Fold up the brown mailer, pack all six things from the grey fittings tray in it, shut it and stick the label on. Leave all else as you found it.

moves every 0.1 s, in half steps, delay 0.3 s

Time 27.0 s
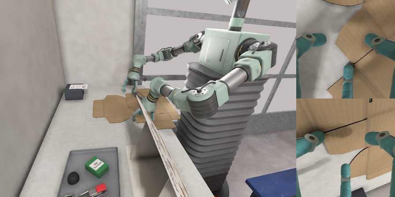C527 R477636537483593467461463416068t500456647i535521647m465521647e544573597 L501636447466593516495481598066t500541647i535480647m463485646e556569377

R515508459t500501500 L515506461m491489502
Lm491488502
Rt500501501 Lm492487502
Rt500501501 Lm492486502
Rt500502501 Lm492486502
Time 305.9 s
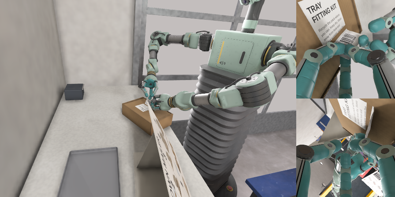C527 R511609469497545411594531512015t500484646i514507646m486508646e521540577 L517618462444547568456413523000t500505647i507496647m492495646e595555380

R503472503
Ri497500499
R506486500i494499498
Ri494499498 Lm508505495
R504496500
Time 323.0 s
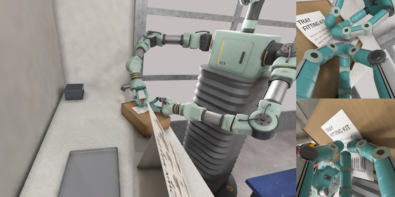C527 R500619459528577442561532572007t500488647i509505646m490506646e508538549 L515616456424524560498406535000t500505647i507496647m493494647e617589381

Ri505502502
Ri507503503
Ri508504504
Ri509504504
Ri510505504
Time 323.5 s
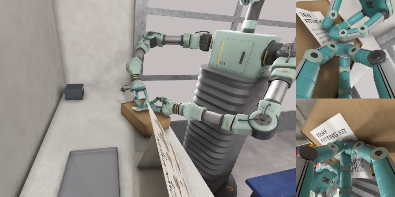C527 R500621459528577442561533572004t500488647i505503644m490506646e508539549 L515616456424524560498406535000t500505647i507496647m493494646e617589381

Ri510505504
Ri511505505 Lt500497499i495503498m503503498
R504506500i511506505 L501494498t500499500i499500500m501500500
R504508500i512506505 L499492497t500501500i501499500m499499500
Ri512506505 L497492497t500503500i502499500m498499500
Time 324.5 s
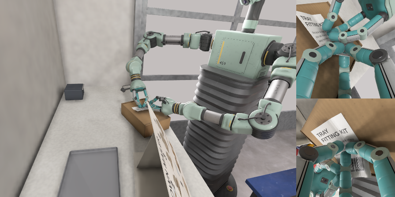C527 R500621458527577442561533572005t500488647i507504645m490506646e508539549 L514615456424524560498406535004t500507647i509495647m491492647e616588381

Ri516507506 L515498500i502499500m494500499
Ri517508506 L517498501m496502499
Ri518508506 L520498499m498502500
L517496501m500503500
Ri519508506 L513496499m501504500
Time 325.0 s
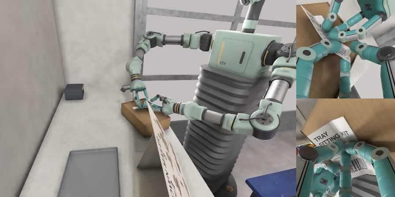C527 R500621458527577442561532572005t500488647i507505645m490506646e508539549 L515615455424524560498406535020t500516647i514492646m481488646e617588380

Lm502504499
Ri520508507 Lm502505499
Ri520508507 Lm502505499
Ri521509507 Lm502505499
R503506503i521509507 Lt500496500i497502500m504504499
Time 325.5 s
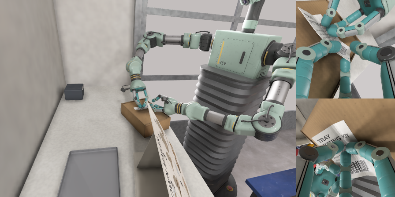C527 R500621458527577442561532572005t500488647i507505645m490506646e508539549 L517615455424524560498406535021t500516647i514492646m481488647e619589380

R499490508i522509507 L502500501500502500500t500495500i496502500m505501500
R492474514 L497502501t500495500i496502500m505500500
R479470526509500504500 L495502502500504500500t500495500i496502500m504501500
R470478535519500508500 L495502502500504500500t500495500i496502500m504502500
R466490540525500512500i509505502 L497502501500504500500t500495500i496502500m504502500
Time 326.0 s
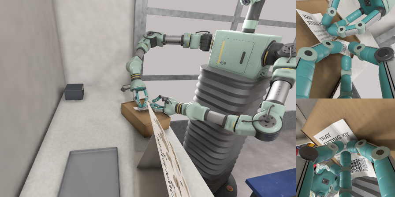C527 R500620459528577442561532572008t500488647i511506647m490506646e508539549 L518615455424524561498406535012t500512647i512494647m485493646e620589380

R467500538525502512500i503502500 L498502499500504500500t500495500i495503500m504502500
R478510528520502510500i499501499 Li495503500m504502500
R489516515i497500499 Lt500499499m505503500
R497520507i495499499 Lt500497498i497502498m502501499
R500520504i496499499 L502496501t500494497i493504496m505503497
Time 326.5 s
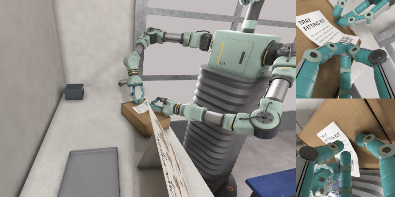C527 R493617466523585452560527575017t500488647i523511651m490506646e508533550 L516616455426524563499406535002t500507647i508495648m490494647e617586379

R504518502i497499500 L498488499504498495500t500490496i489506493m509505494
Ri499500501 L493480495508498490500i490506494
L487470488511498485500
R506504496 L482468486511498483500
L478464485514498482500
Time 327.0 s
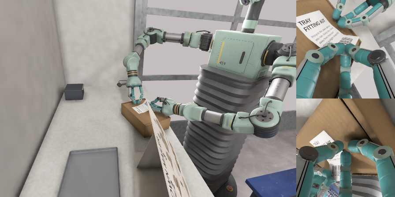C527 R491621468521587455560525576007t500488647i510505646m490506646e507533549 L516615455426524563498406534000t500506647i506496648m491495647e616584379

Ri506504504 L476466484514500482500
L475464483511500483500
Ri507505504 L476464484508500486500
Ri508505504 L480464485
L484464487
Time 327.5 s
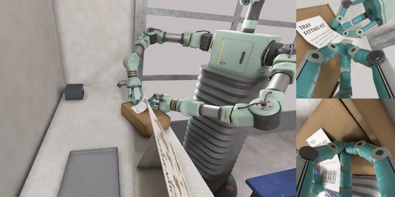C527 R491621468521587455560525576005t500488647i507504645m490506646e507533548 L511609453429527565486404525000t500505647i506495648m492495647e609573376

Ri509505505 L489462491498500504500
Ri510505505 L494462493494500508500
Ri510506505 L499464497489500515500
Ri511506505 L504466500485500520500
L506470502484500524500
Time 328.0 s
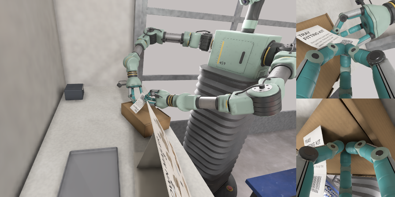C527 R491621468521587455560525576005t500488647i507505646m490506646e507533548 L507603450430529565482404523000t500505647i506495648m492495647e603559374

Ri511506505 L507474503486500523500
Ri512506505 L506482500491500516500
Ri512507505
hold
Ri512507505
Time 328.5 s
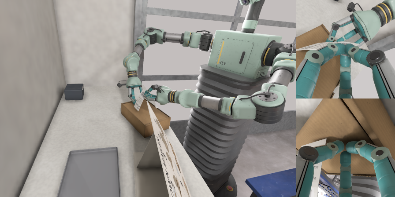C527 R492621468521587455560525576006t500488647i508505646m490506646e507533549 L507597450426525563495405532000t500505647i506495648m492495647e607565373

Ri513507505
hold
L501502498499498502500
Ri514507506 L497512497497496503500
L498520495
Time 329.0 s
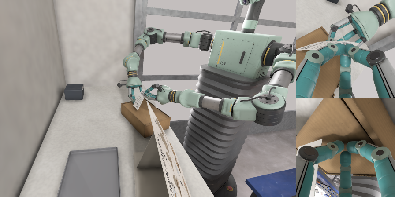C527 R492621468521587455560525576006t500488647i509505646m490506646e507533548 L507596450426524562498406533000t500505647i506495648m492495647e608567373

L503524499
L509524504499498502500
Ri514508506 L517524511
R503498499 L522524515
R500484496i515508506 L525526517
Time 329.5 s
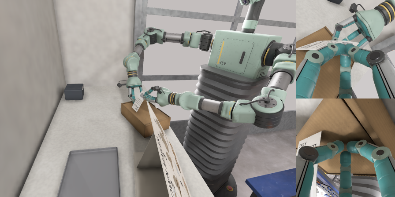C527 R492621468521587455560525576007t500488647i509505646m490506646e507533548 L507599449424524561498406535000t500505647i506495648m492495647e609570375

R495474491 L525526517
R494470489 L525528517
R495470485i509504502 L524528514503500497500
R497472481i503500500 L521528513505500493500
R498476484i492495497 L518522509506500492500
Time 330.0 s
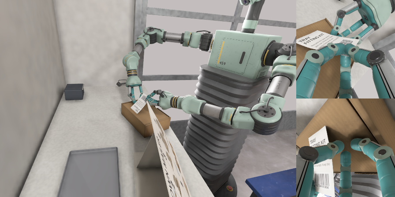C527 R491618467521587455560525576013t500488647i517510650m490506646e507533548 L510605452424524560498406535000t500505647i506495648m492495647e613579377

R500484489i489494496 L511512505505500493500
Ri489495496 L507504503
hold
hold
Ri499499499
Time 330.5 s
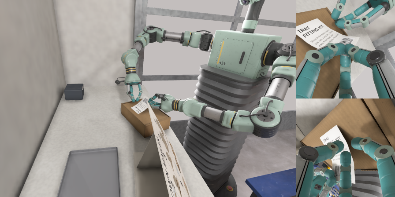C527 R490614464521587455560525576011t500488647i515508649m490506646e507531547 L513610454425525561494405532000t500505647i506495648m492495647e615583378

hold
hold
L506496502
hold
hold
L504498502
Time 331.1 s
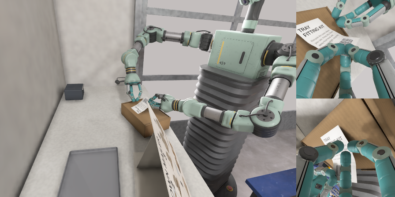C527 R489614464521587455560525576008t500488647i510506646m490506646e507530547 L513610454425525561494405532000t500505647i506495648m492495647e615583378

hold
hold
R511494479502484501500 L506506502504500495500
R517492457504470502500 L508516506506502490500
R525494439503458503500 L509522504511502485500
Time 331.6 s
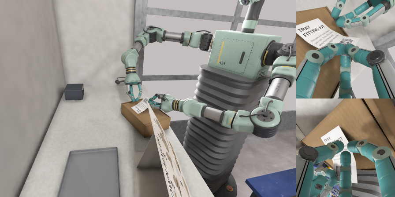C527 R490614464521587455560525576008t500488647i510506646m490506646e507530547 L513610454425525561494405532000t500505647i506495648m492495647e615583378

R527498433505456504500 L508524501513500484500
R531502435505454504500 L506520500514500482500
R533506440505454504500 L506518502514500482500
R536512450505454504500 L503510499511500485500
R535518458505456504500 L503506499506500490500
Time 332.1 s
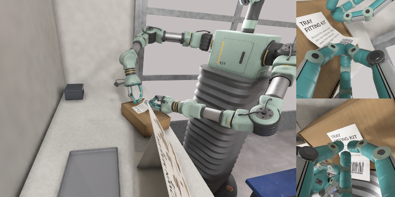C527 R492614457528588461544524586008t500488647i510506646m490506646e505531536 L514614455427527563488405527000t500505647i506495648m492495647e613581378

R527518470503470503500
R518518482501484503500
R509522493
R505524498
R504520500
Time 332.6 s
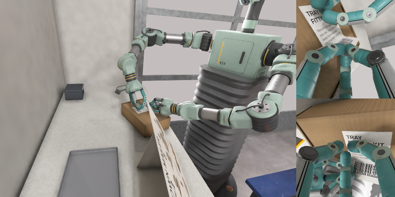C527 R498617447536590474515522596008t500488647i510506646m490506646e505533520 L514617454430530565479405521000t500505647i506495648m492495647e610576377

R504508500
R503492503i503501502
R501480509i504502503 Li490507494
R491478522i505503503
R485486531i502502502
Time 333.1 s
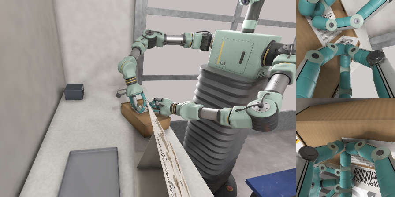C527 R499621446536590475513522597005t500488647i507504644m490506646e505535518 L514617454430530565478405521000t500505647i506495648m492495647e609576377

R489504528i500501500 Lt500491495i489507493m509506495
R495518517i499500500 L506498502t500492496i490507494m508505496
R500520506i499499499
R501510503 Lm508505495
R503494503
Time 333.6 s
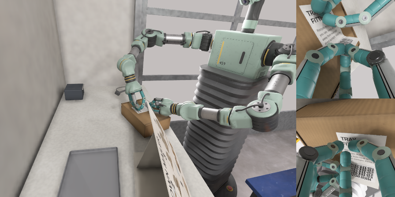C527 R497619450536590475513522597008t500488647i511507647m490506646e504534521 L514617454430530565478405521000t500505647i506495648m492495647e609576377

R501480509i505502503
R491478522i506503503
R483486532i503502502
R484504528i500501500
R492518519i499500500
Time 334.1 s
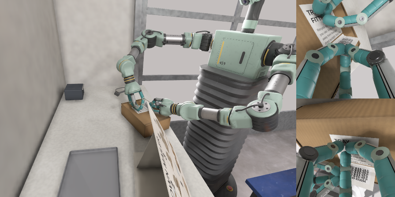C527 R496620451536590475513522597006t500488647i508505646m490506646e504535522 L514617454430530565478405521000t500505647i506495648m492495647e609576377

R500518506
R504510502
R510494502
R519480508i505502502
R537478521i505503503
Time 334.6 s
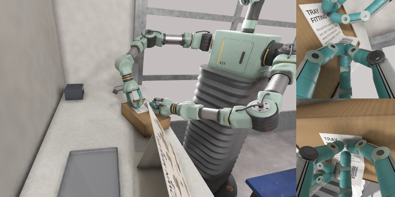C527 R493621456536590475513522597006t500488647i508505645m490506646e504535525 L514617455430530565478405521000t500505647i506495648m492495647e610576377

R549486533
R544504529i500501500
R527518518i499500499
R513518505
R504510500
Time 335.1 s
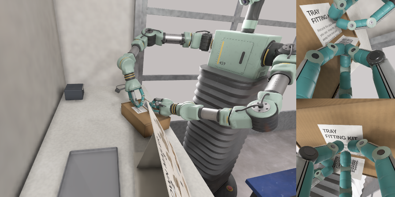C527 R497619458536590475513522597008t500488647i511506647m490506646e504533530 L514617454430530565478405521000t500505647i506495648m492495647e609576377

R506492496i502501502 Lm508506495
R508478490i504502503
R515478478i505502503
R519486469
R518504473i501500500
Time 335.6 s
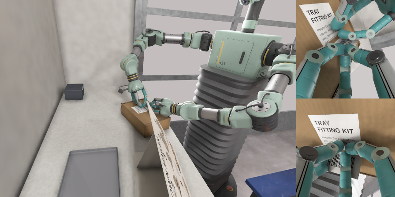C527 R500621460536590475513522597005t500488647i507504644m490506646e505534532 L514617454430530565478405521000t500505647i506495648m492495646e609576377

R511518483i499500500
R507520494
hold
Ri503501502
Ri505502503
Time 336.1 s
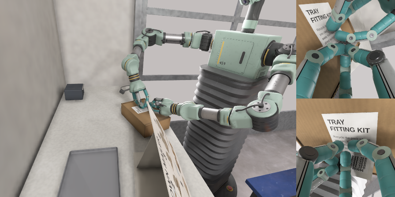C527 R502620456536590475513522597007t500488647i510506646m490506646e504534529 L514617454430530565478405521000t500505647i506495648m492495646e609576377

Ri507503503
Ri508504504
Ri509504504
Ri509505505
R504504502i510505505 Lt500496498i495503497m504503498
R504508502i511505505e499506487 Lt500501500i499500500m500501500
Ri512506505e500502485 L503496499t500502500i501499500m499499500
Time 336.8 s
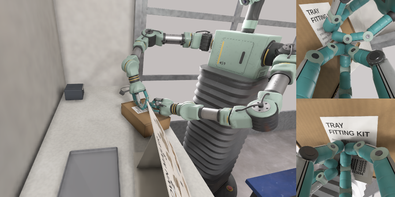C527 R502621456536590475513522597004t500488647i506504644m490506646e504535529 L514617454430530565478405521000t500505647i506495648m492495646e609576377

Ri513506506 Lt500503500i502499500m497499500
Ri514507507 Lt500503499i503498499m496499499
Ri515507507 Lt500507499i505498499m494498499
Ri516508507 Li504499499m494498499
Ri517508508 Lt500504500m495499500
Ri518509508 L506500502t500501500i501500500
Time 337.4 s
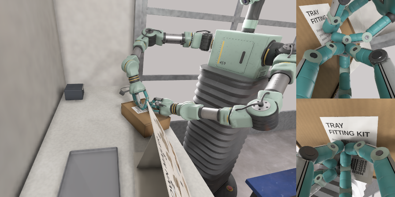C527 R502621456536590475513522597004t500488647i506504644m490506646e504534528 L514617454430530565479405521005t500508647i508494648m489492647e609575377

L509502504
Ri519509508 L515504506m499502500
Ri520509508 L517502505
Ri521510508 L518498503m499503500
Ri522510508 L518494503m499504500
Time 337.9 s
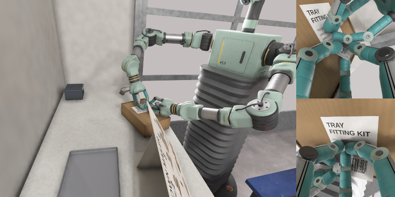C527 R502621455536590475513522597005t500488647i506504645m490506646e504534528 L514617454430530565479405521016t500514647i512493647m484489647e609575377

Ri523510509 L518494503m499504499
Ri523511509 L516494502m499505499
Ri524511509
Ri525511509 Lm498506499
Ri526511508
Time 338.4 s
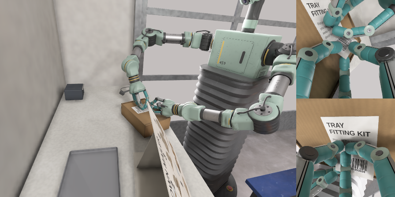C527 R502621455536590475513522597005t500488647i506504645m490506646e504534528 L516618455430530564478405521015t500514647i512493647m485489647e612579377

Ri526512508 Lm500502500
Ri526512508 L504498500m503499500
R501512503i526512508 L512498498m505499500
L522498494
Ri527512508 L536492487
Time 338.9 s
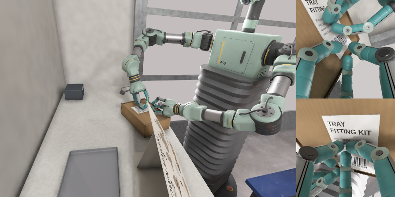C527 R502621455536590474513522597006t500488647i508505646m490506646e504533528 L518617455430530565479405521014t500514647i512493647m484494646e613579377

R503510503 L546484482501500498500t500504500i504498500m497498500
R507496499i528512508 L555462477496504494500t500513500i511494500m489494500
R514482493 L564444476489510489500t500521500i518490500m482490500
R525482480i527512507 L569426474482514486500t500523500i521488500m479488500
R533492472 L577420475481516483500
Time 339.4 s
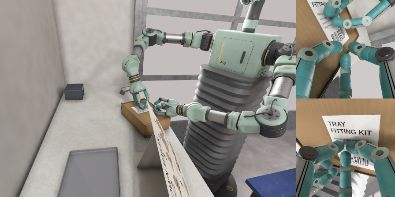C527 R502621455536590474513522597006t500488647i508505646m490506646e504533528 L522617453430530565478405521013t500514647i512493647m488493646e618580374

R530512475i518507504 L582418473481516483500
R524528484i512502503 L588418471481516484500
R516532493501498498500i508500502 L588420469481516484500e520354450
R513526499i507500502 L588422469482516482500
R511506505i508501503 L584428469480516481500
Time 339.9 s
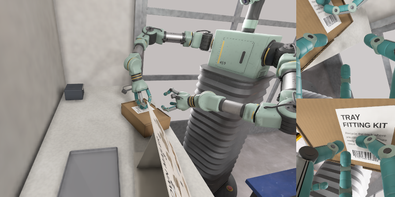C527 R506618452535590475513522597017t500488647i523514651m490506646e504531526 L536604448438543566472410532065t500540647i535480647m465480647e624565362

R514484514i508503504 L576434473480516481500
R519470538 L565444479479516483500
R523470561i504504503 L554456485481516483500
R526488563i496500499 L537470494487512488500
R526512547i489497496
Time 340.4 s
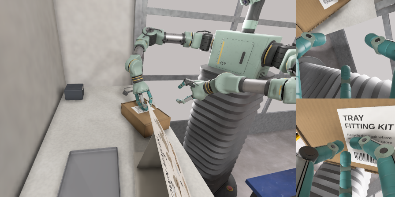C527 R507619451536590475512522597012t500488647i518506649m490506646e504532526 L553590440451558565466419548067t500541647i536479647m464479646e630537354

R520530525i489496495
R513536512i492497497
R507526503
R506510500
R510488497
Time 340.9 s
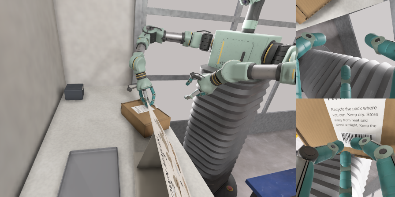C527 R512618461536590475513522597010t500488647i514507648m490506646e505531536 L560584438460567563464426557067t500541647i536479647m464479646e632526353

R512474492i503502502
R520472478i503503502
R526484469i501501500
R524506473
R516522483
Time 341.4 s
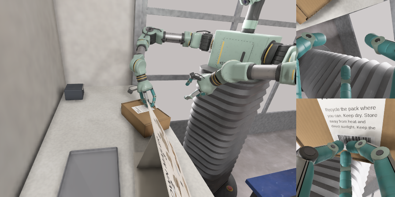C527 R513620461536590475512522597007t500488647i509505647m490506646e505532536 L560584438460567563464426557067t500541647i536479647m464479646e632526353

R507522492
R502510501
R496488509
R490474520e502482516
R471474544e503482534
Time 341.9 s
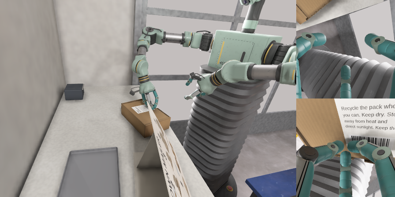C527 R516621456536590475512521597007t500488647i509506646m490506646e505532532 L560584438460567563464426557067t500541647i536479647m464479646e632526353

R459484563
R463506558
R479522537
R492524514
R499512502
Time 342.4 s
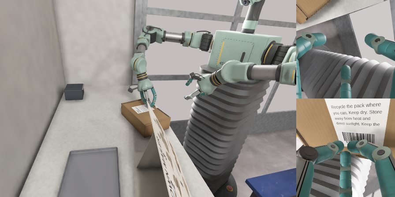C527 R512618462536590475513522597007t500488647i510506646m490506646e505530537 L560584438460567563464426557067t500541647i536479647m464479646e632527353

R503488499
R505470498
R504468500i503501502
Ri501500501
hold
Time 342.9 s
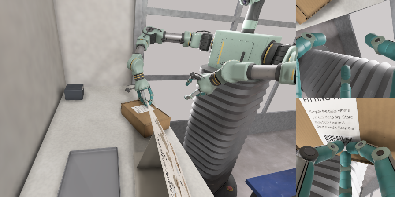C527 R509621467536590475512522597006t500488647i508506645m490506646e506532539 L560584438460567563464426557067t500541647i536479647m464479646e632527353

hold
R503496499
hold
hold
hold
hold
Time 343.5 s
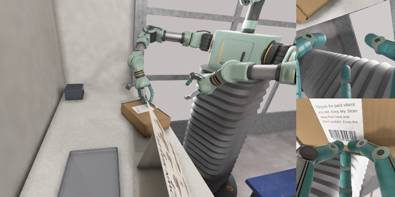C527 R509617467536590475512522597008t500488647i511506647m490506646e506530540 L560584438460567563464426557067t500541647i536479647m464479646e632527353

hold
R506470474481500503500t500492499i506504499m493504500
R510446448463500506500t500485499i512507499m487507500 L504500502
R519436417446500510500t500487500i512507500m488507500
R525444396442500511500
R530460380440502510500
R532472370440502510500t500499500 L502498501
R534482365438502509500e495564459
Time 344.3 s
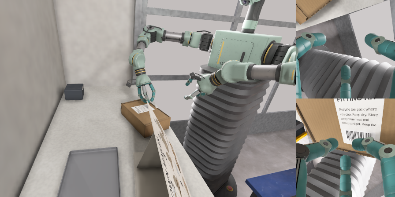C527 R510611459534586462511537592030t500476646i519511646m481511646e506530544 L560584438460567563464426557067t500541647i536479647m464479646e632527353

R535488363437500511500
R536494365437502511500
R534500369437502511500
R535502378438502509500
R532506390438500509500
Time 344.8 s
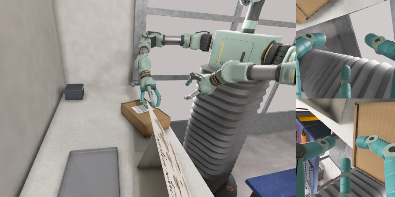C527 R515605432528565429507572569037t500474647i523513647m477513647e506540539 L560585438460567563464426557067t500541647i536479647m464479646e631527353

R525506408438502509500
R518508430442504511500
R510506459456504508500
R505504483
hold
